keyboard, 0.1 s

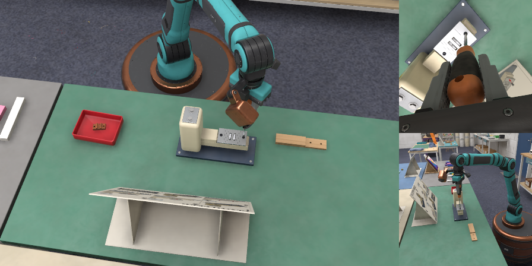R 121 1054 786, 0 100 0, 77 0 -64, 33. Camera 1295, -2 83 55, 100 2 0

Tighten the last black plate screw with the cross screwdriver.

> s1 e11 x31
